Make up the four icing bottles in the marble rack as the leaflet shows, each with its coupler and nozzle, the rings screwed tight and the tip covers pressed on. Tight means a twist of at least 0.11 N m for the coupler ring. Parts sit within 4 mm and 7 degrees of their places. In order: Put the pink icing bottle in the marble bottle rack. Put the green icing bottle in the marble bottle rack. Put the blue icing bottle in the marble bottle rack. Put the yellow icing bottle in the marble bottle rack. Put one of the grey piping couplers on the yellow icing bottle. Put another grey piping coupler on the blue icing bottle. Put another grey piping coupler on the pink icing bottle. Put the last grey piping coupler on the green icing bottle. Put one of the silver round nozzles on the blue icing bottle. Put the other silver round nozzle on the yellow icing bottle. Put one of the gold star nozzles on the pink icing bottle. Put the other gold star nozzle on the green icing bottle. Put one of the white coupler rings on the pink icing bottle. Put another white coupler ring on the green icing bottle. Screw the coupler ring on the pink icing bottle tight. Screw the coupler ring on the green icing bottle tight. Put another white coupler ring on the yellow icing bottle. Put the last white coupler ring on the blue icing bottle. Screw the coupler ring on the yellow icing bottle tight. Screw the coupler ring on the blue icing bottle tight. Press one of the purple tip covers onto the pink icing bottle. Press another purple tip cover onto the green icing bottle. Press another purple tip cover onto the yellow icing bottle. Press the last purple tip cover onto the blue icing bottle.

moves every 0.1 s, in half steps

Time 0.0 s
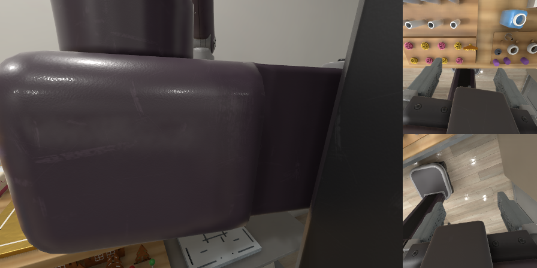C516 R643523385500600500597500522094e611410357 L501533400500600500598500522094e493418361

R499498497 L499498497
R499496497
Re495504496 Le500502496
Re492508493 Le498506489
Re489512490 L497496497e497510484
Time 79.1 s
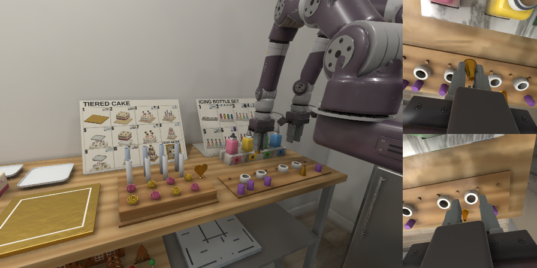C516 R604564447501600500591499543034e622442428 L561568439500600500591500542018e567448410

R506532426 L430432557
R510534427 L430434555
R511536430 L429438553
R512534434 L435442548
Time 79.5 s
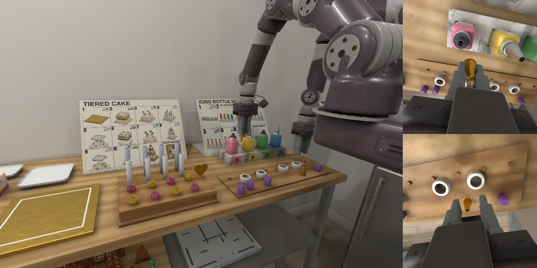C516 R606572432500600500590499543034e617445423 L546555450500600500591500542018e559444407

R509530441 L446452537
R509522454e474518490 L464476523e488502498
R508514467 L481500512
R504506484 L493508506
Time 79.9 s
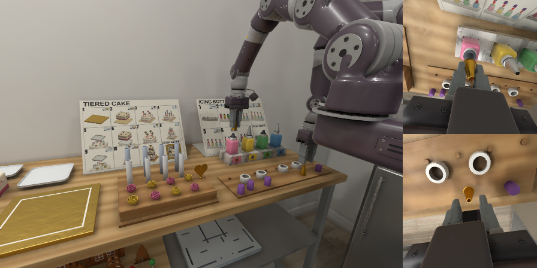C516 R607576424501600500591500542034e612449420 L539551455500600500591500542018e555444407

hold
hold
hold
hold
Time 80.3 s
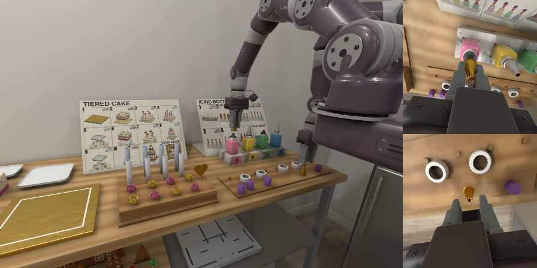C516 R608576424500600500591500543034e611449420 L539551455500600500591500542018e555445407

R501498498
R501510498
R501528496
R501540496
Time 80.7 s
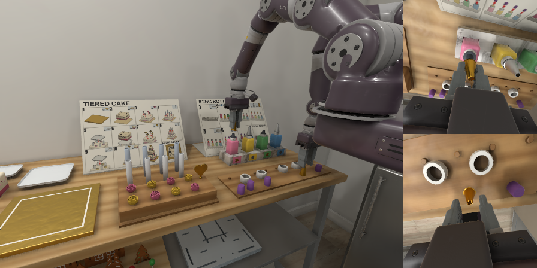C516 R607579423500600500591500543034e610452421 L539551455500600500591500542018e555445407

R501542496
R501534498
R503520499
R503508497500502500466
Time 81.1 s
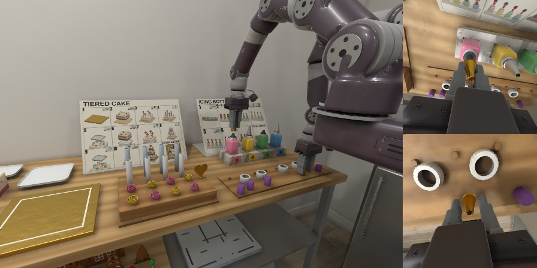C516 R608587423501600500590499543034e608460422 L539551455500600500591500542018e555445407

R501502496
hold
hold
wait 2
R499490504
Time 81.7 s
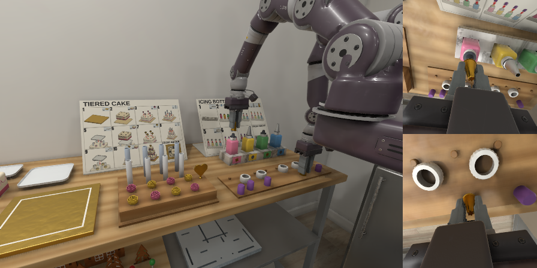C516 R608587423501600500591499542019e608460422 L539551455500600500591500542018e555445407

R493472512
R482456532
R469448555
R461446571
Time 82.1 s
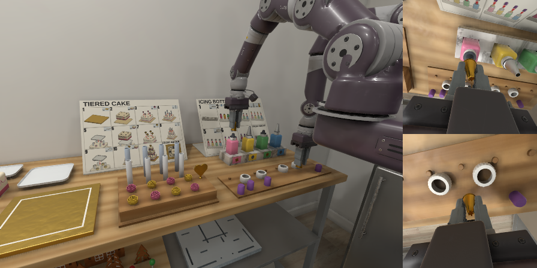C516 R604579430500600500591500542019e611453423 L539551455500600500591500542018e555445407

R459444576
R461444577
R463442578
R464442580
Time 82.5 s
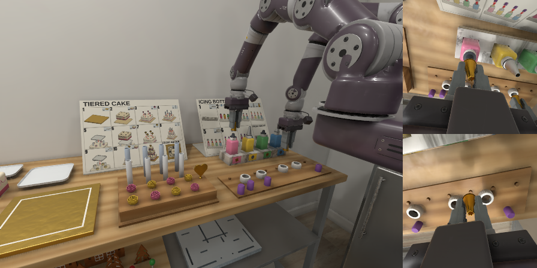C516 R596569444501600499591500542019e615446426 L539551455500600500591500542018e555445407

R463442582
R461442582
R459444581
R460452575
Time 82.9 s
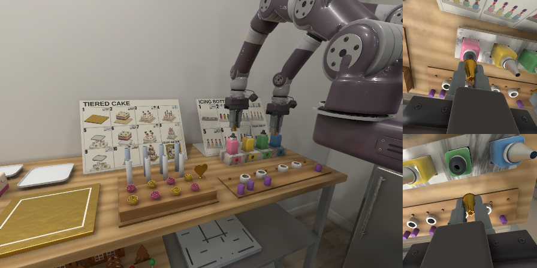C516 R587555464501600499591500542019e617445430 L539551455500600500591500542018e555445407

R465458566
R476472549
R483496528
R492510510
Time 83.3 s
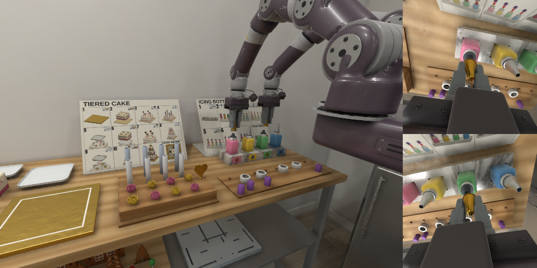C516 R581550475501600499591499542019e616449434 L539551455500600500591500542018e555445407

R497506501
hold
R501498498
hold
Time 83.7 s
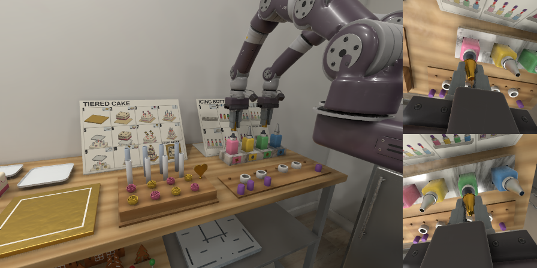C516 R580551475501600500591499542019e616450434 L539551455500600500591500542018e555445407

R501506498 L501506498
R497520497 L501520498
R495528496 L501528498
R497528497 L500528500
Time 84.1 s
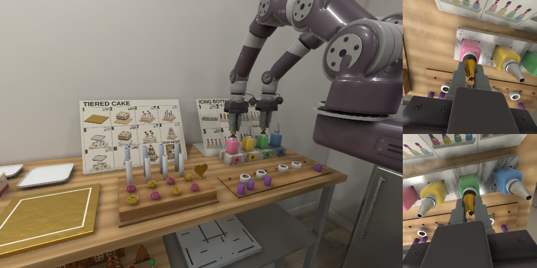C516 R579556475501600499591499542019e614453435 L539556455500600500591500542018e554448409

R501524498 L500522500500500500500
R503516499 L500516500
R503510497 L503510499
L503506499
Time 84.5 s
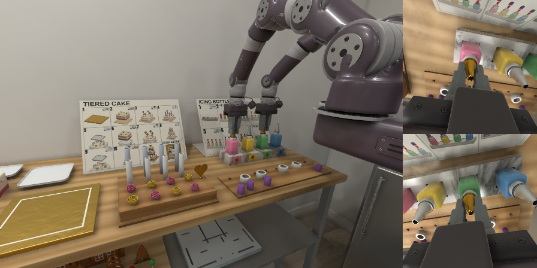C516 R579559475501600500591499542019e614456435 L539558456500600500591500542018e554450410

hold
hold
R500500500500498500515 L503506499498500499516
L503504499
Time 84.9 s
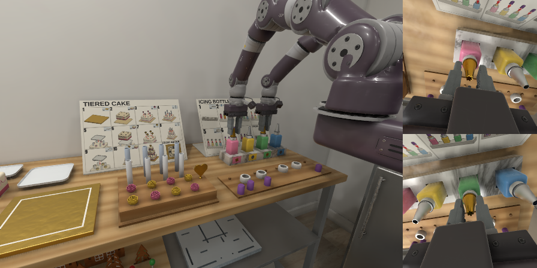C516 R579559475501600500591499542023e614456435 L539559456500600500591500542029e554451410

R501498498499500502500 L503500499
R501490496499500502500 L503488497
R503470497500492500500 L504466495502494501500
R503454497500486500500 L502446494502488501500
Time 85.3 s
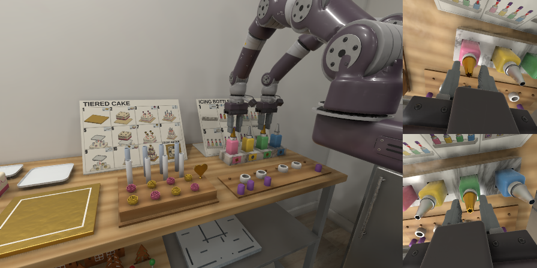C516 R579555475500600500589500546034e614454435 L539555456500600500589500545034e554449409

R505454491500484500500 L503444486500484500500
R508468479500484500500 L505456476498484499500
R510492457500482500500 L508490456500482500500
R514516435500478500500 L510522438500480500500
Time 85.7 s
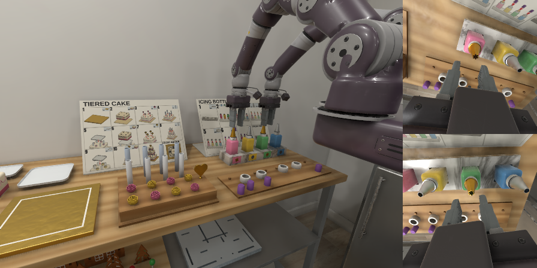C516 R581551469500600500582500557034e616447431 L540550449500600500583500556034e555441404

R518528417500472500500 L512544421498476499500
R520528411500468500500 L514550416498474499500
R521532408500466500500 L511556412500472500500
R521536408500468500518 L509556414499472502518
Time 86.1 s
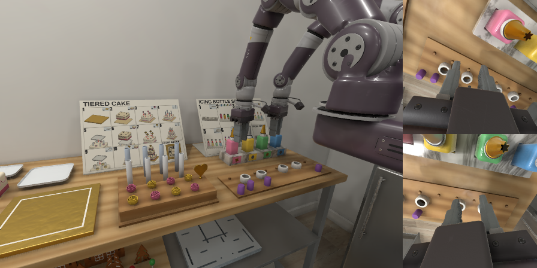C516 R584558450500600501567499574034e614443424 L542561432500600500571500571039e554441402

R521538408498468499500 L510556416499474502500
R521540410498468499500 L512556415500474500500
R519552426498470499500 L514550418500474500500
R518564445500472500500 L512542421500476500500
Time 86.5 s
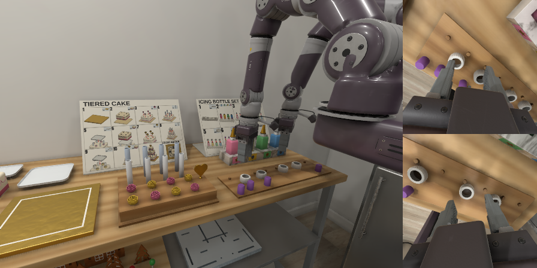C516 R588569433501600500548499587052e610445418 L545573414500600500556500583052e551446402

R514560467500476500500 L510532438500482500500
R508544484499484502500 L507524458500488500500
R504522495499492502500 L505512481500494500500
R503506499 Le514506473
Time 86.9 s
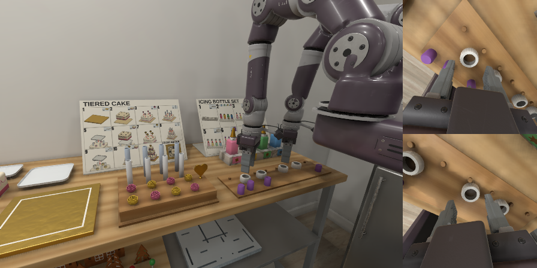C516 R590577430500600500539500592052e606452419 L545577407500600500549500587052e548450401

Le512502473
Le512502473
Le514502473
L501498498
R500510500 L501508498
R500530500 L498528499
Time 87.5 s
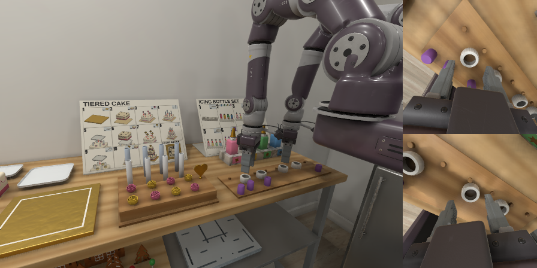C516 R589577430500600500539500592052e606453419 L545578407500600500549500587052e548451402

R501544498 L497542501
R501544498 L497540501
R503534499 L500530500
R503518497 L503516499
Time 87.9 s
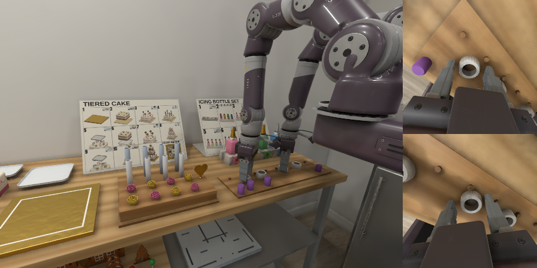C516 R589587430501600500539500592052e604461420 L545586407500600500549500587052e546459404

R503506497500500500460 L503506499499500502460
R503500499500500500460 L501502498499500502460
R502500501500500500460 L501500498500500500460
L503500499500500500490
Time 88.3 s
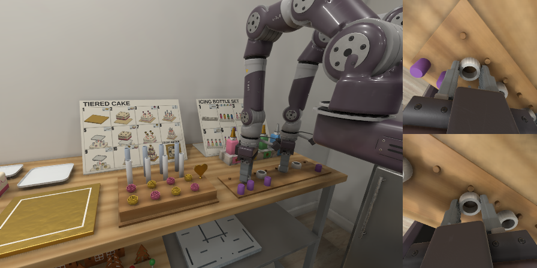C516 R589588430501600500539500592038e603462421 L545587407500600500549500587037e546460405

L503500499500500500490
L503500499500500500490
R503484499500494500500 L502486501500494500500
R504460500500486500500 L500462500500486500500
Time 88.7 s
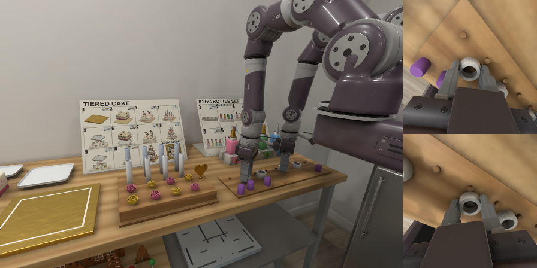C516 R589587430501600500538500593038e604461421 L545586407500600499548501588037e546459405

R504436506500476500500 L502436507500476500500
R504416517500468500500 L502416518500468500500
R501408530500464500500 L501408532500464500500
R497412544500462500500 L495408547498462499500
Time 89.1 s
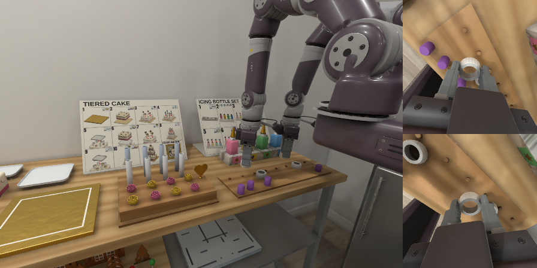C516 R590571434500600500517500599038e610448419 L544570411500600501528499596037e550444400

R489426558501462498500 L492420561498462499500
R482436572501462498500 L491432576500460500500
R479446580500462500500 L491448582500460500500
R478452583500462500500 L491456586500462500500
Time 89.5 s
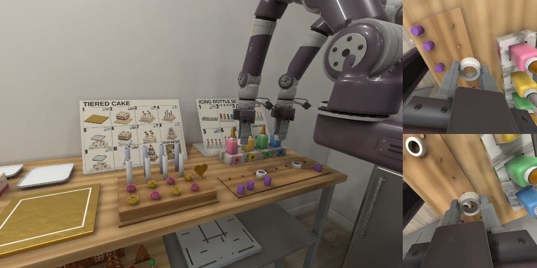C516 R587558446500600500492500600038e615441423 L543557424500600500503500600037e554436398

R479456584500462500500 L494460590500462500500
R480458582502464501500 L496458592502462501500
R483458581502464501500 L495458588502464501500
R482462578502464501500 L490462579502466501500
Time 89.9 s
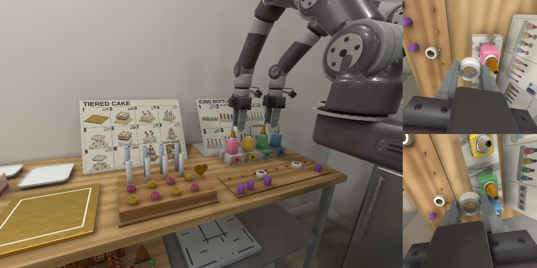C516 R582548466500600500462501593038e617443429 L541548445500600499472501596037e556437402

R485476563502470501500 L490476562502472501500
R490498539502480501500 L494498540500480500500
R496510518502488501500 L499510521500488500500
L500506506502494501500
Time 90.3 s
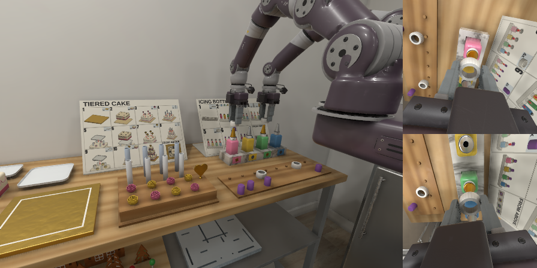C516 R579546475500600500447500585038e617448433 L539546455500600499457501590037e555442406

hold
hold
hold
hold
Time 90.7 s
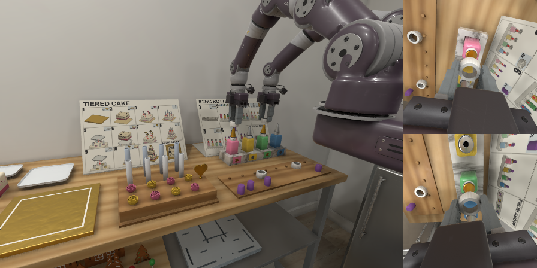C516 R579546475500600500447500585038e617448433 L539546455500600500456500590037e555442406

R501516496 L499518502
R500532494 L499536502
R500546494 L498548499
R499548497 L498548499
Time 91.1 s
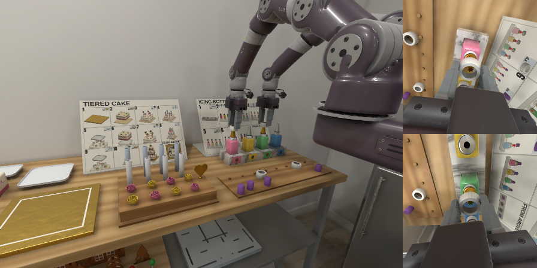C516 R579553475500600500447500585038e615452434 L538553456500600499456501590037e554447409

R501544498 L500540500
R501532498 L503530499
R501520498 L503520499
R501514496 L503514499
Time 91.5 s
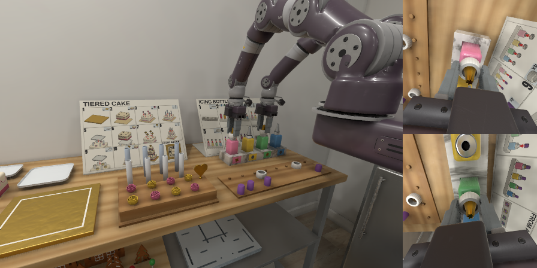C516 R579560475500600500447500585038e614457436 L538560456500600499456501590037e554452411

R503506499 L502508501
R501504498
L500506500
hold
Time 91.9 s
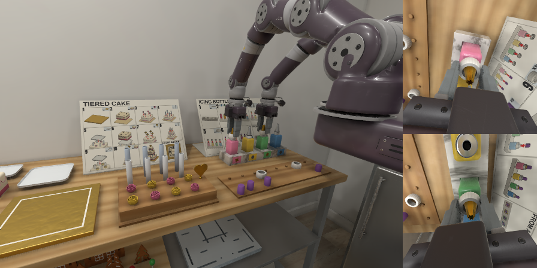C516 R579561475500600501447499585038e613457436 L538560456500600499456501590037e553452411

R501504498500508500500 L500506500501508498500
R501504498500546500500 L502506501500546500500
R501504498500588500500 L502508501502588501500
R501504498500612500500 L502508501503610499500
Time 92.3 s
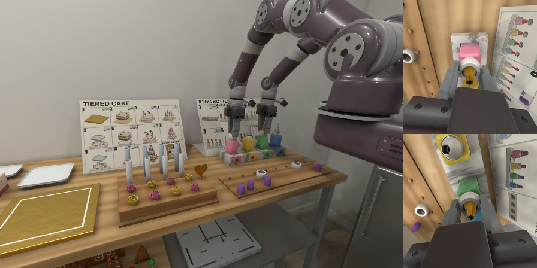C516 R579561475500600501477499597038e613457436 L538560456500600499487501599037e553452411

R501504498499614502500 L502508501501614498500
R501504498499614502500 L502508501500614500500
R503504499497616501500 L504506501500616500500
R501504496497614501500 L502506501501614498500
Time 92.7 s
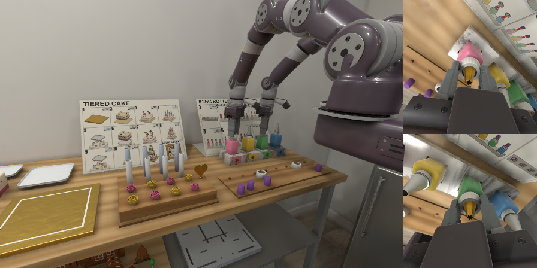C516 R579561475500600501556499583038e613458436 L538561456499600499564501576037e554453411

R501504496500614500500 L501506503501616498500
R501504496500616500500 L501506503503616499500
R501504496499614502500 L499506502503614499500
R503504497499616502500 L499506502502614501500
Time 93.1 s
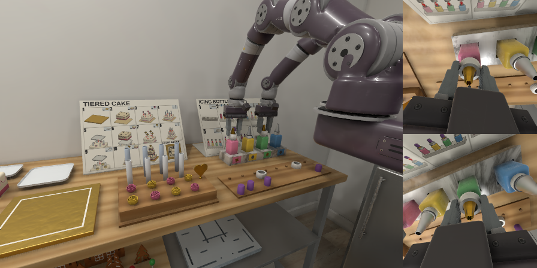C516 R579561475501600501597499524038e613457436 L538561456500600499599500513037e553453411

R503506497497614501500 L501506503502614501500
R501506496497614501500 L501506503502614501500
R501506496499614502500 L499506502502614501500
R501506496499616502500 L499506502502616501500
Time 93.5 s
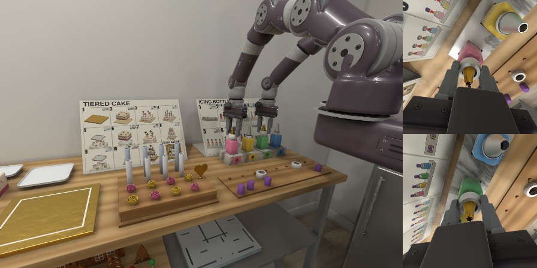C516 R580561475500600500577500436038e614458436 L539561456500600500570500428037e553453411

R500506496497616501500 L501506503502616501500
R500506496498614499500 L501506503502614501500
R501506496500616500500 L502508501502616501500
R501506496499616502500 L501508503502616501500
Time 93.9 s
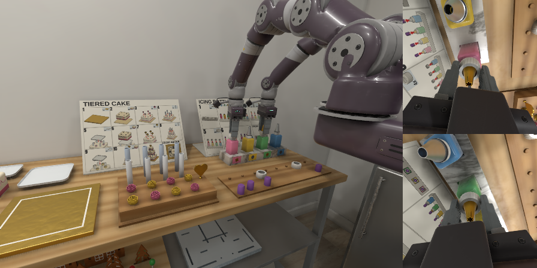C516 R579561474500600500515500401038e613458436 L539561456500600499504499400037e553453411

R501504498499608502514 L501508503502608501515
R499504497498576499510 L499508502503576499510
R498502499500528500500
R500500500500466500500 L500508500504470501500
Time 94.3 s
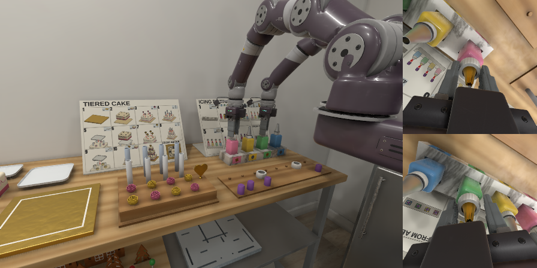C516 R579562474500600500453500412048e613458436 L539561456501600499444500417037e553453411

R502500501500418500500 L502508501504422501500
R502500501500396500500 L502508501502400501500
R502498501499390502500 L500502500500396500500
R503496497499390502500 L501496498500396500500
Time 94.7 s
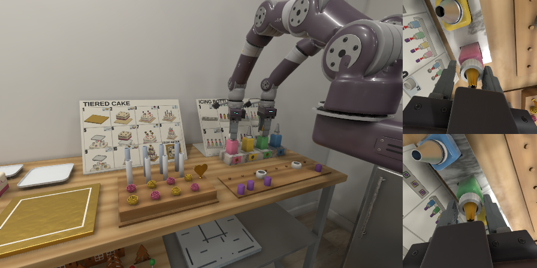C516 R579563475500600500509500400048e614458436 L539562457500600500495500400047e553454411

R504496495500390500500 L503494497502394501500
R501498496500392500500 L503496499501396503500
R501500498500390500500 L501498498500398500500
R503500499500390500500 L501500498498396499500
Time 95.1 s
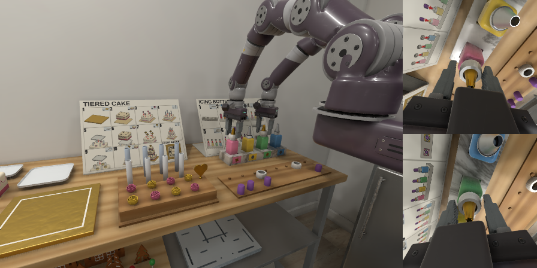C516 R579562474500600500578500438048e614458436 L539562457499600500566501425047e554453411

R503498499500390500500 L500498500500396500500
R503498499500390500500 L503498499500396500500
R501498498500390500500 L503498497500396500500
R501498498500390500500 L501498496500396500500
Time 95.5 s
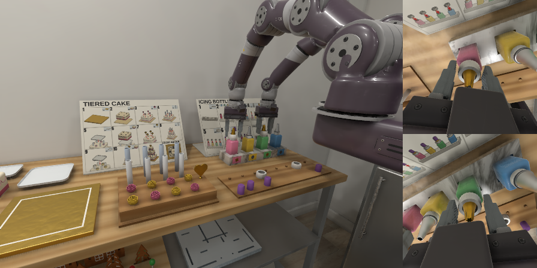C516 R579562475500600500597500524048e614458436 L539562457500600500600500501047e554454411

R501498498500392500500 L501498498500398500500
R501498496500390500500 L501498498500396500500
R501498496500392500500 L501500498500398500500
R501498498500390500500 L501498498500396500500
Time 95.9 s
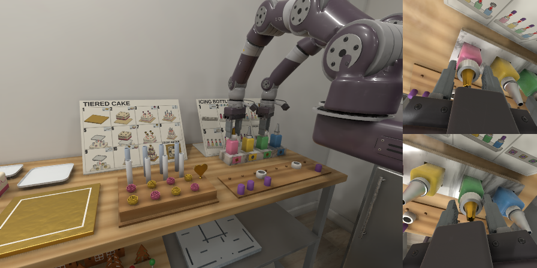C516 R579562474500600500550500586048e614458435 L538562457500600499572500570047e554454411

R500498500500390500500 L501498496500396500500
R503498499500390500500 L501498498500394500500
R503498499500390500500 L501498498500396500500
R503498499502390501500 L501498498502398501500
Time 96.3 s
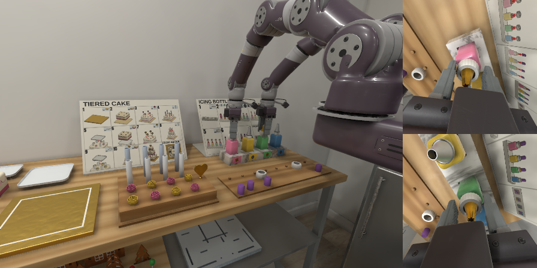C516 R579562474500600500472500596048e614458436 L538562456500600499503501600047e553454411

R501498496502390501500 L501498498502398501500
R501498496500390500500 L503498499500394500500
R503498499500390500500 L503498499500394500500
R502498501500392500500 L501498498500398500500
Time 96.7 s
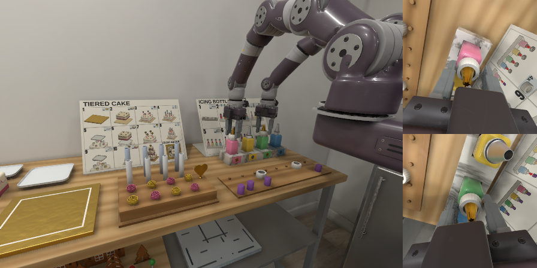C516 R579562474500600500411500546048e614458435 L538562456501600500433501574047e553454411

R503498499500392500500 L501498498500398500500
R501498498500388500500 L501498498500396500500
R501498498500396500460 L503498499499402502460
R501498498500436500460 L503498499499440502460
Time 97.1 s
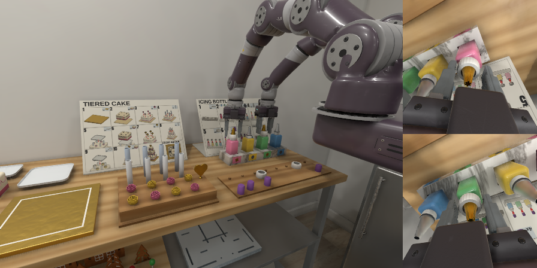C516 R579562474500600500405500469040e614458435 L538562456501600500400501509043e553454411

R501498498501480503461 L503498499500482500460
L503500499502500501490
R501498498500502500500 L503500499502500501490
L501498498500500500490
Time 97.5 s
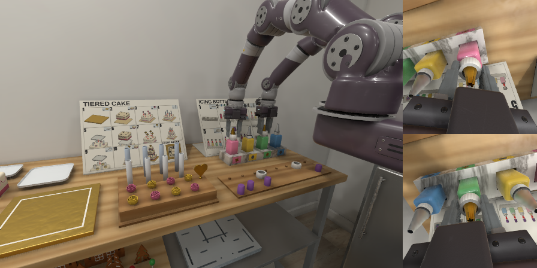C516 R579562474500600500408500460038e614458435 L539562456500600500400500501038e554454411

hold
hold
hold
hold
R503500499500546500500 L503498499500546500500
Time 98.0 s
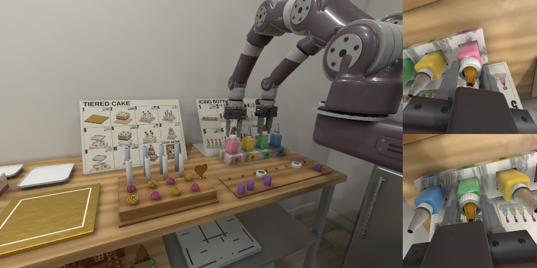C516 R579562474500600500408500461038e614458435 L538562456500600500400500501038e553454411

R503500499500590500500 L503498499500590500500
R503500499500608500500 L503498499500608500500
R500500500500612500500 L501498498500612500500
R500500500500610500500 L501498498500610500500
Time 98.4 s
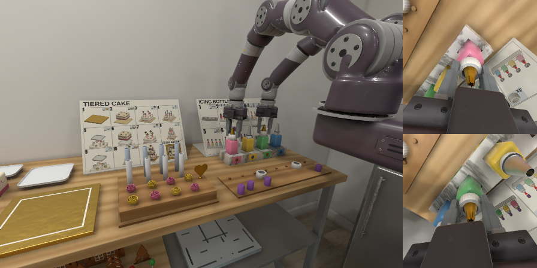C516 R579562474500600500405500532038e614458436 L539562456500600500426500567038e554454411

R503500499500610500500 L499498497500610500500
R503502499500610500500 L498498499500612500500
R501502498501610498500 L498500499500610500500
R501502496501610498500 L500500500502610501500
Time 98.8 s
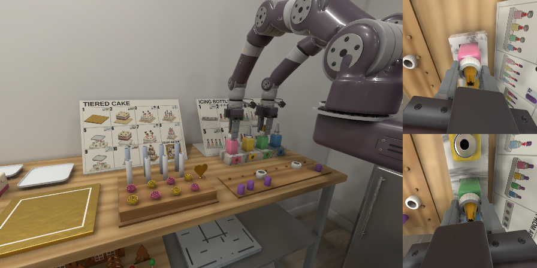C516 R579562475500600500458500591038e614458436 L538562456501600499498501600038e553454411

R503500497500610500500 L500500500502610501500
R503502497499612502500 L500500500502610501500
R501502496498610499500 L500500500502610501500
R501500496498610499500 L499500502502612501500
